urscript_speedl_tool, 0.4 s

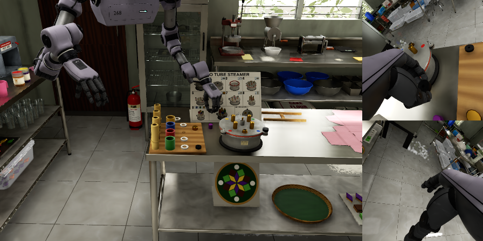R -308 392 1013, 0 100 0, 89 0 -45, 96, tips 15 -12 123, 26 105 124, 5 106 125, -16 106 122, -40 102 103. L 159 662 1546, -1 100 0, -62 0 78, 23, tips 15 -28 124, 22 -66 125, 5 -66 125, -12 -43 56, -28 -40 51. Base. Camera 806, 0 43 90, 100 0 0

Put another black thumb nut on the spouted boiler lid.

speedl(in_tool([0.000, 0.000, 0.000, 0.00, 0.00, 0.00]), a=5) # right
rq_move(0) # right
set_thumb([0.000, 0.000, 0.000]) # right
set_index([0.000, 0.000, 0.000]) # right
set_middle([0.000, 0.000, 0.000]) # right
set_ring([0.000, 0.000, 0.000]) # right
set_little([0.000, 0.000, 0.000]) # right
speedl(in_tool([-0.051, -0.029, -0.009, 0.00, 0.00, -0.74]), a=5) # left
rq_move(234) # left
set_thumb([0.000, 0.003, 0.000]) # left
set_index([0.000, -0.003, 0.001]) # left
set_middle([0.000, -0.003, 0.002]) # left
set_ring([0.000, 0.000, 0.000]) # left
set_little([0.000, 0.000, 0.000]) # left
set_base([0.000, 0.000, 0.000])
